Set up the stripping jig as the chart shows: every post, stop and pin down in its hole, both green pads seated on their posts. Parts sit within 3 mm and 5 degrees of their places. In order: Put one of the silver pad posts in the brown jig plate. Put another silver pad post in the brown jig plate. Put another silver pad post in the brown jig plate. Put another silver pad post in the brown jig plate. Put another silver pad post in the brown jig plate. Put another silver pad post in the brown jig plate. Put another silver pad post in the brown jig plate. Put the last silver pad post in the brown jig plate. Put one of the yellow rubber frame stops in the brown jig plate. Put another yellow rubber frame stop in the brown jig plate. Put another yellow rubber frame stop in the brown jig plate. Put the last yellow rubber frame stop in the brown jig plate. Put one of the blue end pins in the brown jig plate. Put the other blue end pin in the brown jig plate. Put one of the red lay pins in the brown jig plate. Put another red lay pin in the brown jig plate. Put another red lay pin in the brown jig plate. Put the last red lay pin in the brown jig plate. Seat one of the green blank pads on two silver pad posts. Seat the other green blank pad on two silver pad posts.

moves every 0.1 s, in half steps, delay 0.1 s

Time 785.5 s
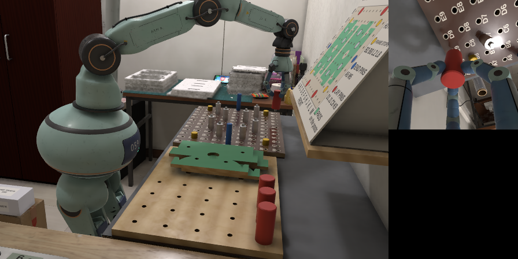C519 R591579596499600500457500590027t500479645i517511645m480511646e512501563

R502524501
R500516500
hold
hold
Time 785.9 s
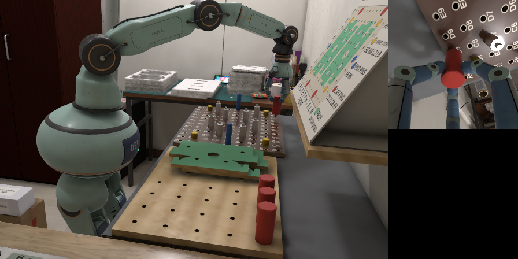C519 R591584596500600500457500590027t500479645i517511645m480511646e513505563

hold
Ri467482475
hold
R499502497501500496500
R498504496500500493500
R497504498
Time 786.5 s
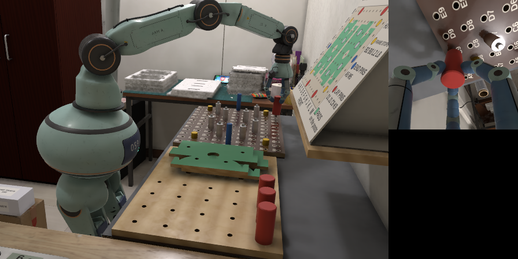C519 R592584596501600500457500590027t500479645i517511645m480511646e512504563

R498506499499500497500
R500512500
R500516500
R500518500
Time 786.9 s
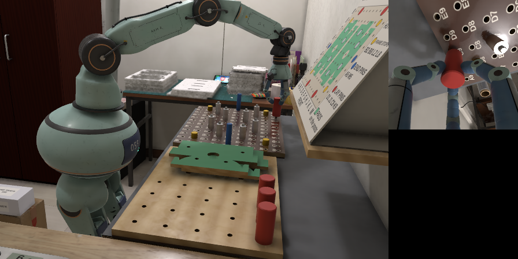C519 R591586596504600500457502590026t500479645i517511645m480511646e511501563

R498524499
hold
Rt500527484i468480475m535481473
hold
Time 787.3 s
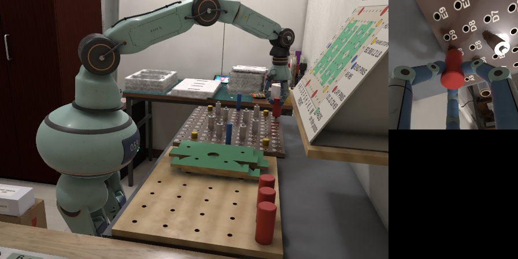C519 R591586596505600500457502590026t500479645i517511645m480511646e511501563

hold
R500514500
R500506500
R503500499
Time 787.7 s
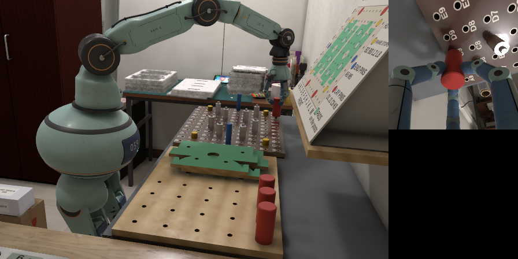C519 R591586596505600500457502590026t500479645i517511645m480511645e511501563

R501496498
R500494500
hold
hold
